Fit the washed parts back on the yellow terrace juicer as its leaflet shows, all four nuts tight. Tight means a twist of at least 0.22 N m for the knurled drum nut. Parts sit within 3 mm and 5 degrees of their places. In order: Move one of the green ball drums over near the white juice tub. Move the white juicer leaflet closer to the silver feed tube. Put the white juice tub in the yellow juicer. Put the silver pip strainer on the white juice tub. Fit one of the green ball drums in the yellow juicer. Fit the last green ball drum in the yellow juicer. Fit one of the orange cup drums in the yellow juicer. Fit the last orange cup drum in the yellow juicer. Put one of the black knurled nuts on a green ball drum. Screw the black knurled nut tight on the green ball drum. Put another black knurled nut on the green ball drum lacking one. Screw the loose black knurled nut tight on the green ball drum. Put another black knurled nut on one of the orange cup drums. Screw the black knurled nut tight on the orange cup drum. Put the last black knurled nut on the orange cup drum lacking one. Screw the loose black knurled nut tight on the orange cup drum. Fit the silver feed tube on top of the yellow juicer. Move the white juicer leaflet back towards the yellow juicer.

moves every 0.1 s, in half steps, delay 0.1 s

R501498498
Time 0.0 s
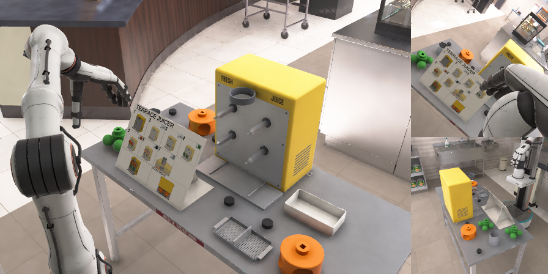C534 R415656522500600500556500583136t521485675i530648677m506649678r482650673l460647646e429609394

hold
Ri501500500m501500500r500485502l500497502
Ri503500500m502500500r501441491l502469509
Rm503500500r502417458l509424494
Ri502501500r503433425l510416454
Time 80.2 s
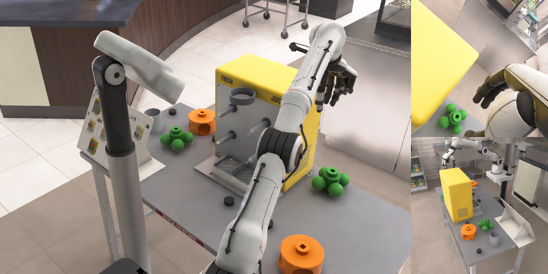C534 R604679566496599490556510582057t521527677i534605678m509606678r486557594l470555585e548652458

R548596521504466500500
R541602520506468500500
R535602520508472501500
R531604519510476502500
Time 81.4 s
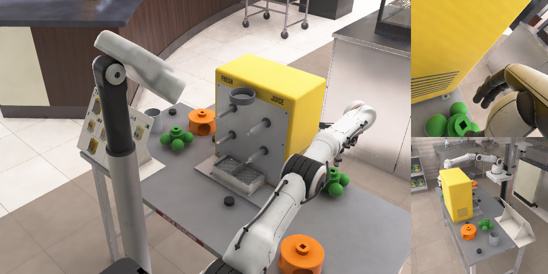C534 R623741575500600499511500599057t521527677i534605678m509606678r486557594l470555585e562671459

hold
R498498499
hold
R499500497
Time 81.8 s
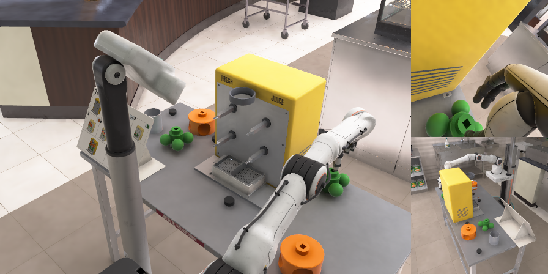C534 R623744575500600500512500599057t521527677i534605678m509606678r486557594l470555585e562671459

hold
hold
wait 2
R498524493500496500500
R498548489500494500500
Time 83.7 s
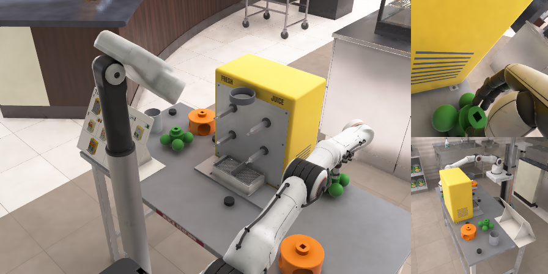C534 R623755574500600500508500600043t521534677i534596678m509601678r486557594l470555585e563674459

R499498497t500501500i500499500m500499500
Rt501516497i499493498m500493498r500500498l500500498
Rt503531492i498486496m500486496r500500496l501500496
Rt504541486i497480494m500481493r500500496
Rt504539487r500500496l501501496
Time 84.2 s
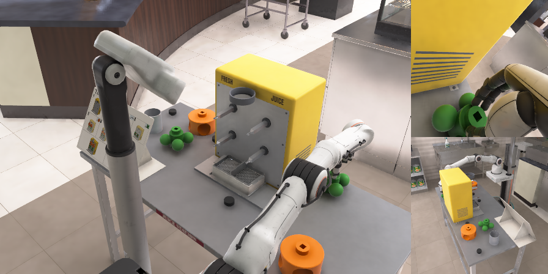C534 R623755574500600500508500600041t521536677i534596678m509601678r486557591l470556581e563674459

Rr500500496l501501496
Rt504538487r500501496
Rr500501496l500501497
Rr500501496l500501497
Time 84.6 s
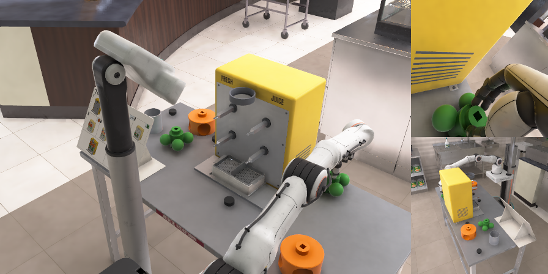C534 R623755574500600500509500600041t521537677i534596679m509601678r486557586l470557577e563674459

R497500497
Rr500501496l500501497
hold
hold
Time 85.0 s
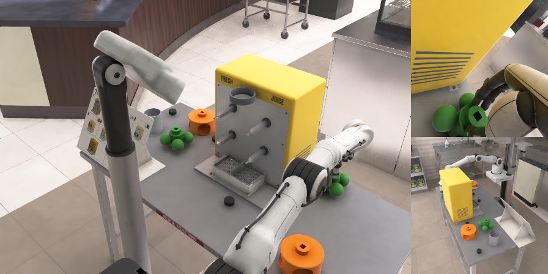C534 R623755574500600500509500600041t521537677i534596679m509601678r486558581l469558573e563674459

R501470492499502504500r499502499l500501499
R505442482499506508500
R517422455497518518500
R524428426494528532500r500502499
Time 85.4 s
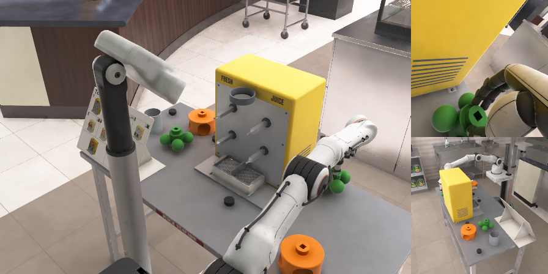C534 R624746570493600499515502599040t520537676i534596679m509602678r486560580l469559572e564669456

R530450406495536541500
R529468397495542545500
R524480393493544547500
R522484397493542547500
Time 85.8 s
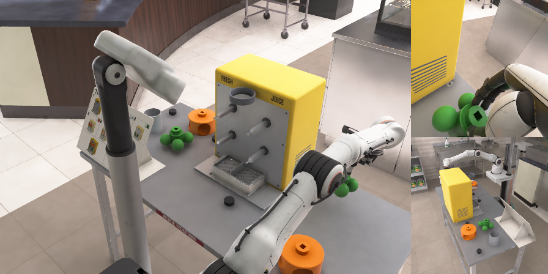C534 R628739549462593502541514590040t519538676i534596679m509602679r486561579l469559572e569658446

R518486402493542547500
R518488402493544547500
R516488403495544547500
R515490401495544547500
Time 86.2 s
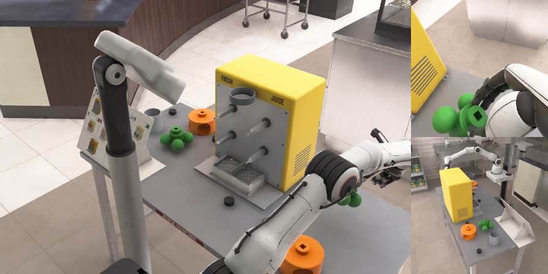C534 R631736529436575516559535573035t518540676i534595678m509597677r486561579l469559572e573651434

R513492404494542545500t507537487i497478493m499484495
R512494408494542545500
R510496407494542545500
R507498404495542547500t507538486
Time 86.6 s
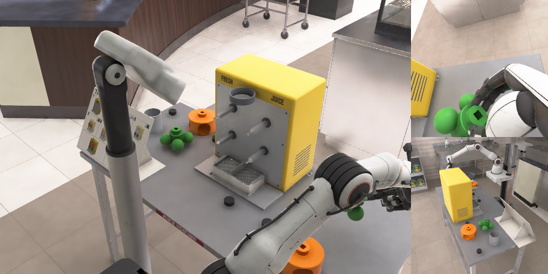C534 R633734510424552538565558550034t519540676i534594678m508596676r486561579l469559572e575645423

R505498403495542547500
R504500405495542545500
R501500404497542546500
R496498404497542548500
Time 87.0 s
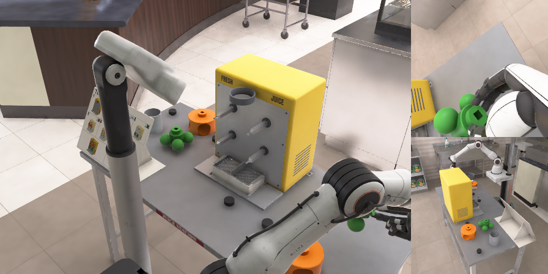C534 R634733491427528562554579528034t519540676i534594678m508596676r486561579l469559572e576641411

R494498405497540546500
R492496403499540547500
R492496405501540548500
R490492408501540548500
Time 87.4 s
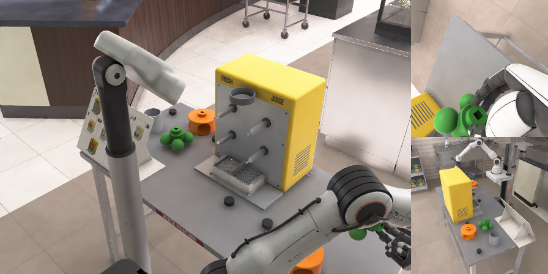C534 R634732472444506583530594514034t519540676i534594678m508596676r486561579l469559572e574636400

R488490410503540548500
R487488407505540547500
R488490410506540545500
R488488410506542545500
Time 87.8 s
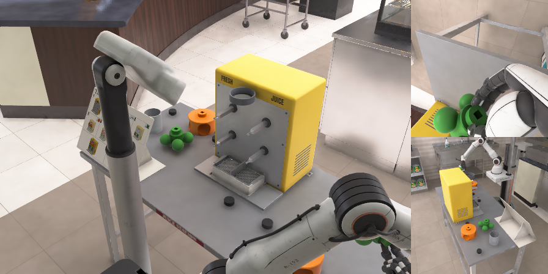C534 R634729453475489596500599511034t519540676i534594678m508596677r486561579l469559572e570632389

R490486410508542546500
R490486410511542545500i496478493m500486496
R491488411511542543500
R492490409513542544500
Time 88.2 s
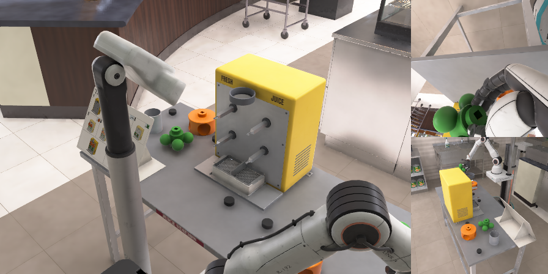C534 R634727433513481597473594521034t520540676i534595678m508596677r486561579l469559572e564628379

R492490409514542542500
R491492411514542542500
R490492408516544541500
R490494408517544539500
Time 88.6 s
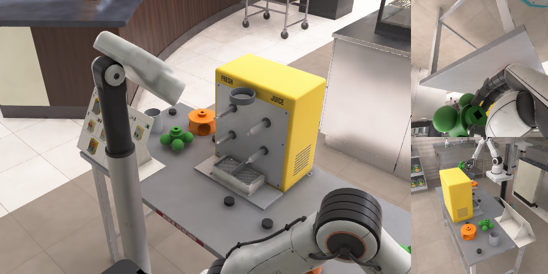C534 R635725413549482585455579542034t520540676i534595678m508596677r486561579l469559572e557625371

R488494408518544537500
R486496413519542535500
R486498426518536531500
R487498439517530524500t504537486
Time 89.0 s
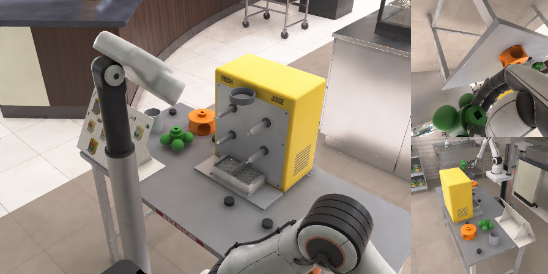C534 R634726393577490564453559566034t520540676i534595678m508596677r486561579l469559572e549623365

R493498467510518512500
R497498490
hold
hold
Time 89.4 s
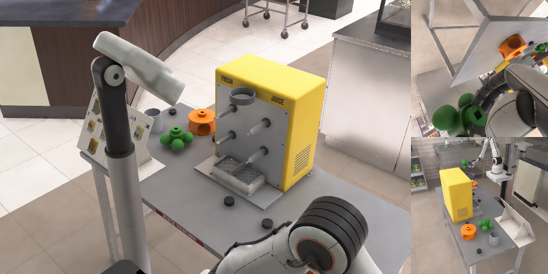C534 R633726388582493557455554572034t520540676i534595678m508596677r486561579l469559572e548622364

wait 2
R500498504
Rt503538486
R499498504
hold
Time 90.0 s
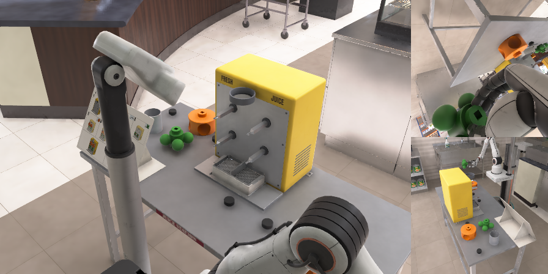C534 R633726388582493557455554572034t519540676i534595678m508596677r486561579l469559572e548622364

hold
hold
B500502500
B501507500
B501512500
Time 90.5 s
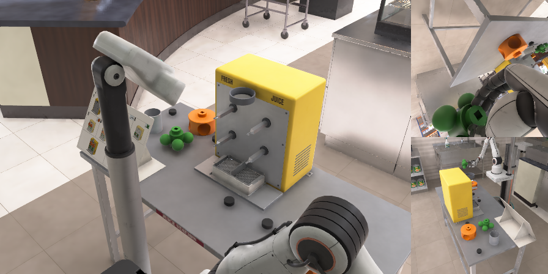C534 R633726389582492557455554572034t519540676i534595678m508596678r486561579l469559572e547622365

B502518500
R499498502 B502524500
B503529500
B503534501
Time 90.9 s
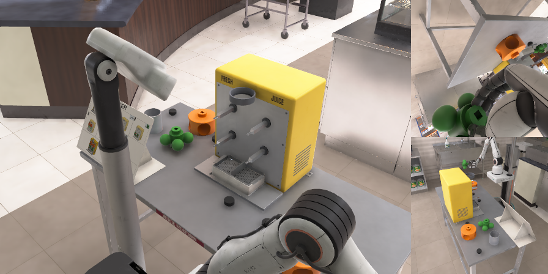C534 R627726395582492557455554571034t519540676i534595678m508596678r486561579l469559572e541622372

B503539501
B504544500
B505548500
B505552500
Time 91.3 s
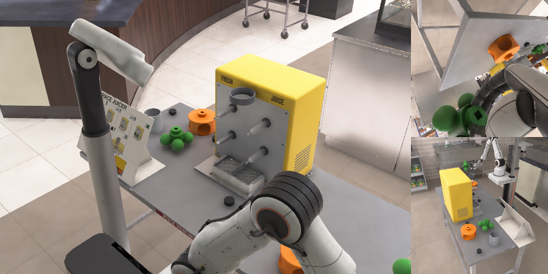C534 R616726409582492557455554571034t519540676i534595678m508596678r486561579l469559572e529622386

B505556501
B505559501
B506563500
B506566500
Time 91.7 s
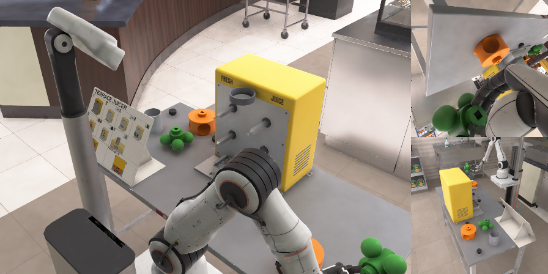C534 R599726428582492557455554571034t519540676i534595678m508596678r486561579l469559572e512622406

B507568501
B507571501
B507572500
B506573500
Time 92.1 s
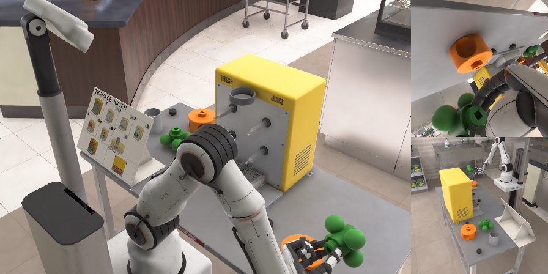C534 R580726451582492557455554571034t519540676i534595678m508596678r486561579l469559572e492622429

B507575501
B507573501
B507574500
B507574500
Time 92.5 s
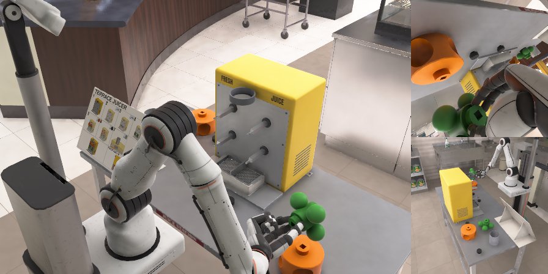C534 R561726472582492557455554571034t519540676i534595678m508596678r486561579l469559572e476622447

B507574501
B506572501
B506569501
B506566500
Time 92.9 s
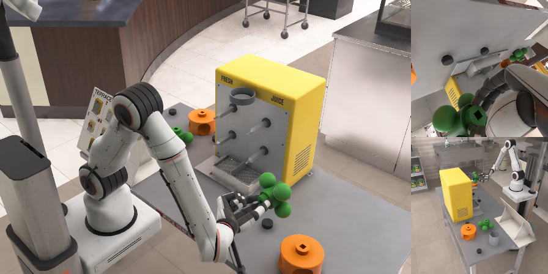C534 R537726499581492558455554571034t519540676i534595678m508596678r486561579l469559572e450622476

B506566500
B506563500
B506558501
B505554501
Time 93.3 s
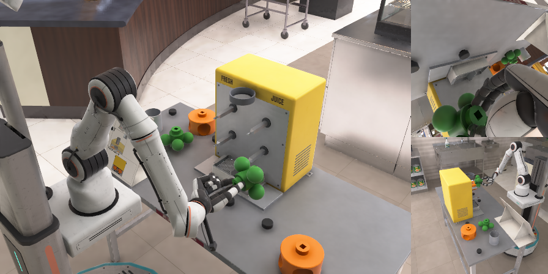C534 R519726520581492558455554571034t519540676i534595678m508596678r486561579l469559572e432622497

B505552500
B504546500
B504541501
B503537501
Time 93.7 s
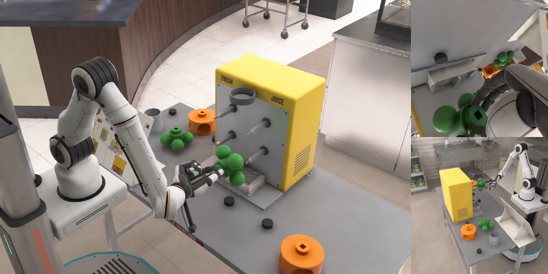C534 R505726537581493558455554571034t519540676i534595678m508596678r486561579l469559572e419622513

B503532500
Rt503538486m500487496 B503527500
B502522500
B501516500
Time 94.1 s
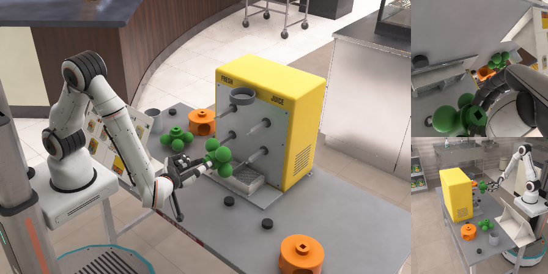C534 R496726547581492558455554571034t518540676i534595678m508597678r486561579l469559572e411622522

B501510500
B501504500
hold
hold
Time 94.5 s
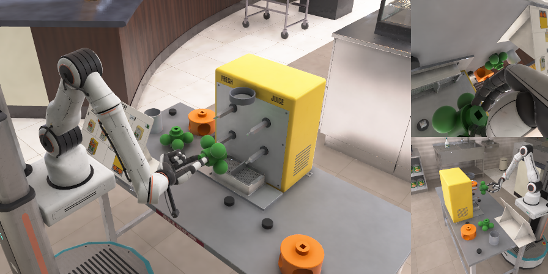C534 R494726549581492558455554571034t518540676i534595678m508597678r486561579l469559572e409622524

hold
hold
R487512517499494502500
R474526533500488506500
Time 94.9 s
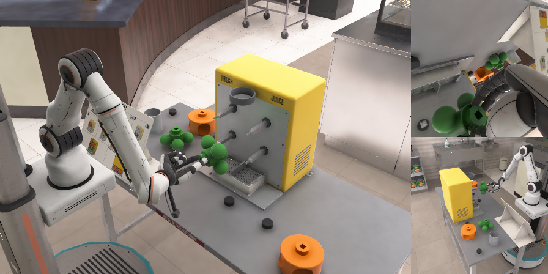C534 R494726549581493558454554571034t518540676i534595678m508597678r486561579l469559572e409622524

R462536550499482508500
R459538555499480508500
R469536559499482508500
R484528554500484506500
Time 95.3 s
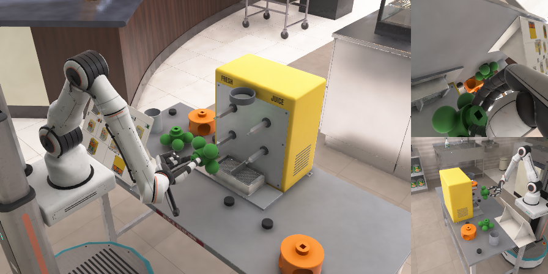C534 R486735562572499569441551563034t518540676i534595678m509597678r486561579l469559572e414625525

R497518546500488504500
R507506533
R505500519
hold
